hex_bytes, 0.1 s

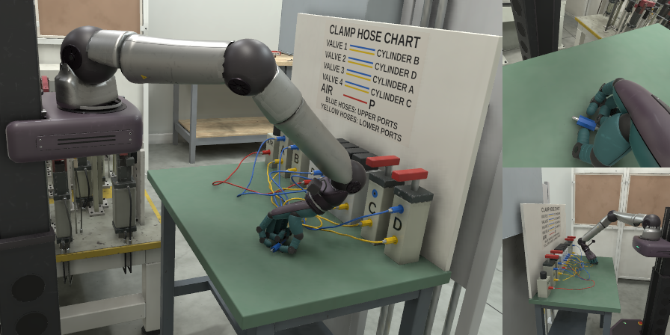R 91 536 966, -21 93 -31, -83 0 56, 11, tips 17 28 107, 17 66 108, 6 44 74, -10 40 66, -21 39 59. Base. Camera 1393, 2 33 94, 100 -7 0

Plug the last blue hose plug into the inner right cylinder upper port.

800800800800800800E21800800800800800800800800800800800800800800800800800800
